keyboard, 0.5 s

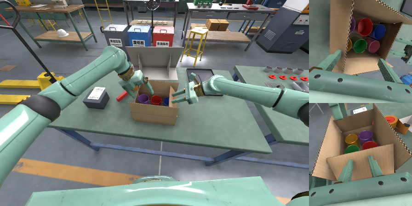R 110 439 380, -82 57 12, 14 0 99, 40. L -63 396 370, 43 90 -6, 89 -43 -12, 101. Base. Head -3 52. Camera 1358, 0 79 62, 100 0 0

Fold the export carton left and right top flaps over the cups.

R> a13 f35 w2 x1 L> d49 f55 s7 i2 j16 x1
